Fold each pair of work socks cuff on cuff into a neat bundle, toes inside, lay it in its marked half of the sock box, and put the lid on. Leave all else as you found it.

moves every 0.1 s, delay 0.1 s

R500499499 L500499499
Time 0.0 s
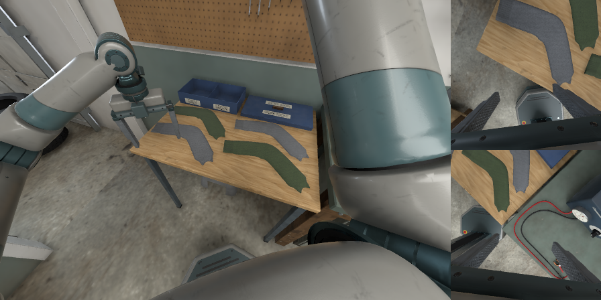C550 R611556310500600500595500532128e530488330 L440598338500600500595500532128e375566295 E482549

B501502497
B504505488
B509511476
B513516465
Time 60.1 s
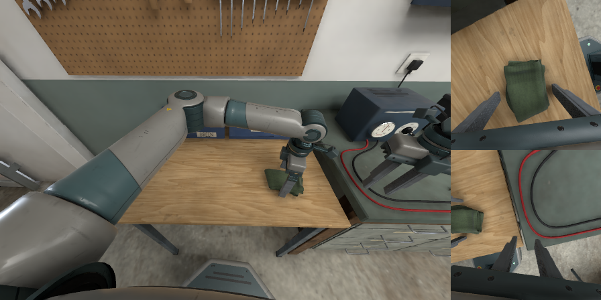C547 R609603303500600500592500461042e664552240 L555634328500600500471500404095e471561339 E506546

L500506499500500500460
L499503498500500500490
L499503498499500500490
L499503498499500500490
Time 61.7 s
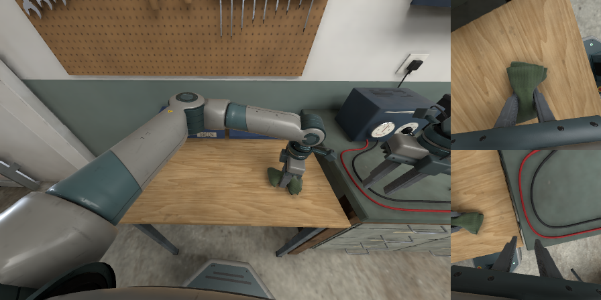C547 R610603303500600500592500461042e664552241 L555635328500600502472502404028e471562339 E506546

L499503498498500500490
L499503498499500500490
L498503498499500500490
L498500499499500500491
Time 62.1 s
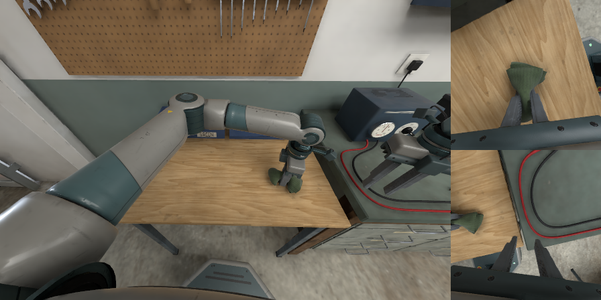C547 R610603303500600500592500461042e664552241 L555635328500600501472501404016e471562339 E506546

L495488502499500500492
L491474508500500501492
L482462519500499500493
L473461529500498500500
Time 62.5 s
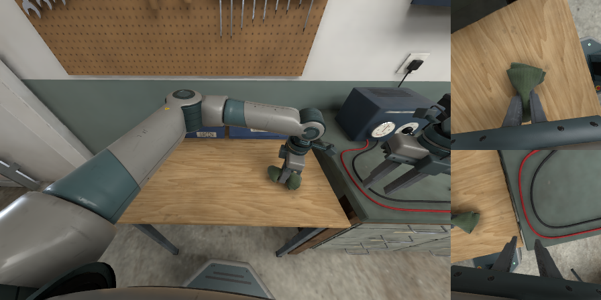C547 R609603303500600500592500461042e664552240 L552628330500600501472501404015e468558340 E506546

Re500501500 L465467539500497500500e466479508
L461475544499497500500e464484508
Re500500500 L460479546500496500500
L459480545500496500500e466490505
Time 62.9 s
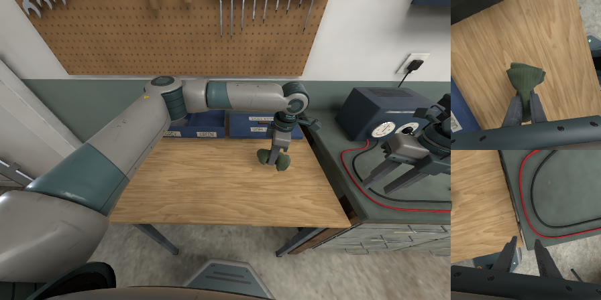C547 R609603303500600500592500461042e664552240 L540618345500600500476500403015e454552343 E506546

L458482544500496501500e467490503
L458480546500496500500
L457485546500496500500
L456488547501495500500
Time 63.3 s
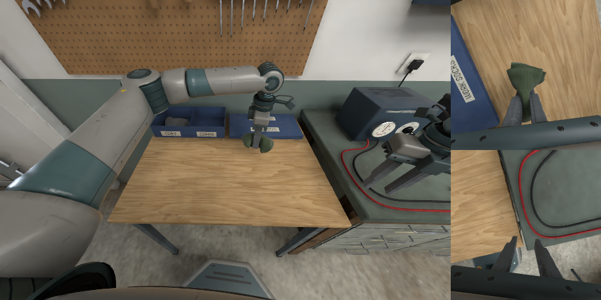C547 R610602303500600500592500461042e664552240 L525611362500600500481500402015e442548343 E506546

L455492547501495501500
L455495547501495500500
L455496548500496500500
L455496549500496500500e484498499
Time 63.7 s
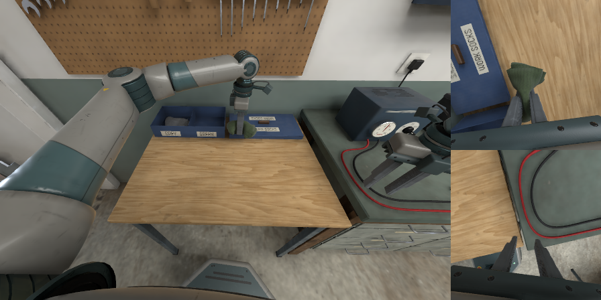C547 R610602303500600500592500461042e664552240 L507609381500600499487500401015e432548343 E506546

L456497549500495501500e489496498
L457499548501495501500
L457501547501495500500
L456501546501496500500
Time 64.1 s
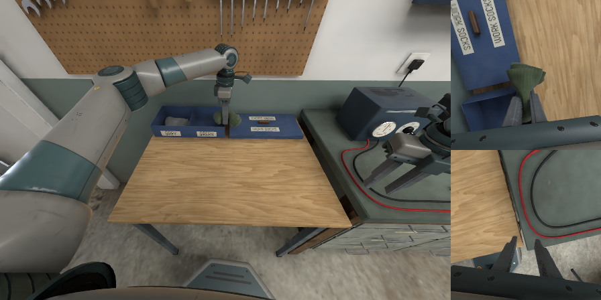C547 R610602303500600500592500461042e664552240 L494608397500600499492499400015e428547343 E506546

L456502546501495500500
L458502545501495501500
L463502539501496501500
L471501530501497501500
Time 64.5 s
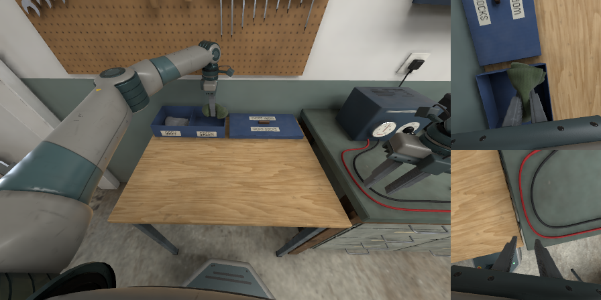C547 R610602303500600500592500461042e664552240 L479609413500600499497499400015e431548343 E506546

L482500518
hold
L498499501501499500500
hold
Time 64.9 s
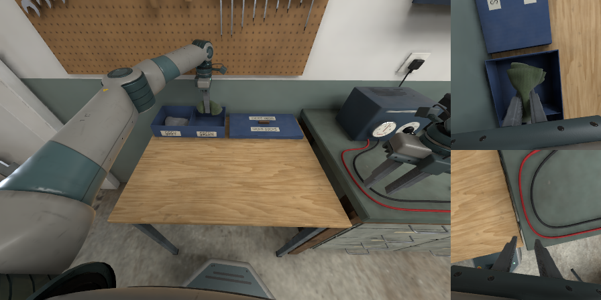C547 R610602303500600500592500461042e664552240 L475609418499600500498500400015e434548343 E506546

hold
L499499498
hold
L498508499
L498524500500499500500
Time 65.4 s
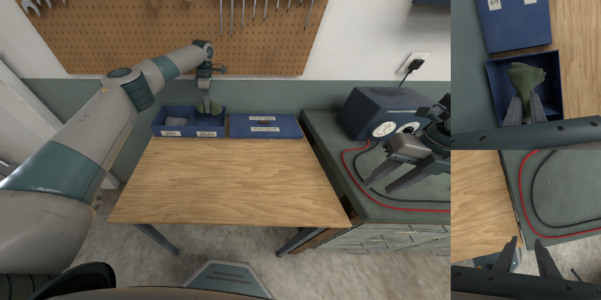C547 R610602303500600500592500461042e664552240 L475610418500600500498500400015e433548343 E506546

L498539500e504519500
L499548500
L499546500
L499540500500499499540
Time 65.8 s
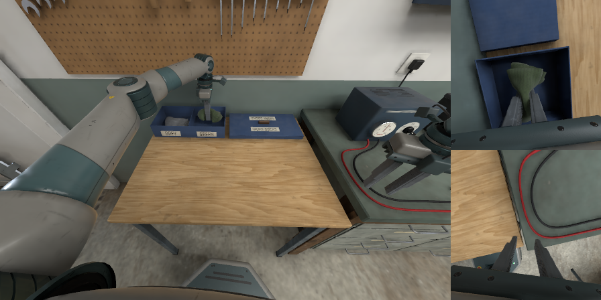C547 R610602303500600500592500461042e664552240 L475626418499600500498500400015e434556343 E506546

L499527500501500500540
L498515499501500500540
L499505499501500500540
L498502498500500500540
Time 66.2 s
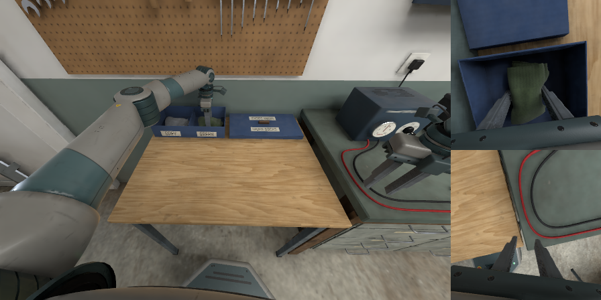C547 R610602303500600500592500461042e664552240 L475633418499600500499500400095e434560343 E506546

L499500498500500500517
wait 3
L499499499
hold
hold
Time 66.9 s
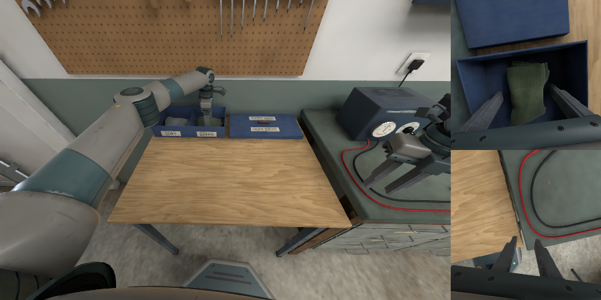C547 R610602303500600500592500461042e664552240 L475633418499600500499500400112e434560343 E506546

L499496498
L499481497
L499464496500499500467
L499454494500496499500
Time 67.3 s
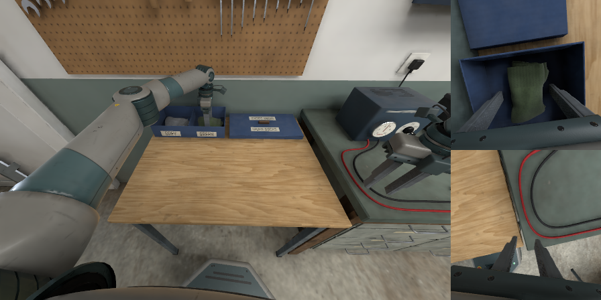C547 R610602303500600500592500461042e664552240 L475628418499600500499500400112e433558343 E506546

L498452492500493499460
L498455488500490500464e491475499
L498459486500490500500
L498472489500493500500
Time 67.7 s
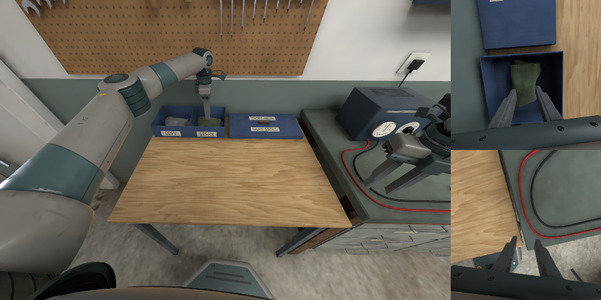C547 R610602303500600500592500461042e664552240 L474612415500600501509501400046e428549343 E506546

L499486494
L499496498499499500500
hold
hold
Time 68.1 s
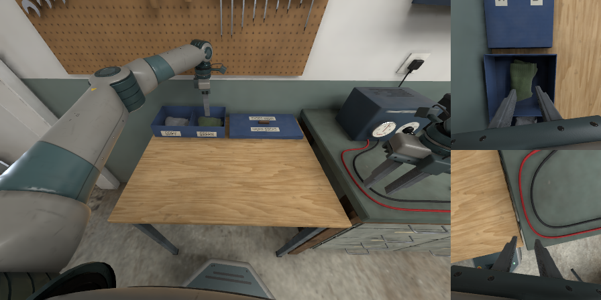C547 R610602303500600500592500461042e664552240 L474609414500600500512500401046e427547343 E506546

B500500499
B500500492
B500500478
B500500463
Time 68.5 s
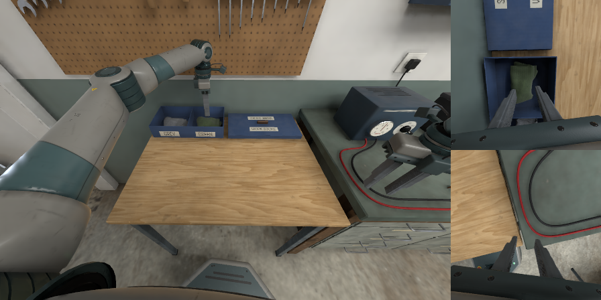C547 R610602302500600500592500461042e665552242 L475609413500600500512500401046e426547341 E506546

B500500450
L500498498 B500500440
B500500433
B500500431
